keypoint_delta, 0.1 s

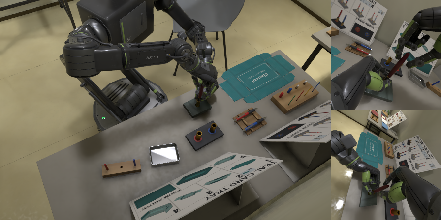R 163 742 598, 0 100 0, 100 0 7, 8, tips 16 30 124, 16 61 126, 7 44 69, -10 42 61, -21 40 55. L 166 831 599, -54 42 -73, -81 -1 59, 0, tips 15 -36 124, 16 -56 125, 6 -45 63, -10 -43 56, -22 -42 51. Base. Camera 1640, 2 84 54, 100 -3 0

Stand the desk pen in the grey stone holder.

R500500500505500501496500500t500503500i500496499m500500501r500500501l500500501 L500500500t501490497i502509497m500500500r500500500l501500500
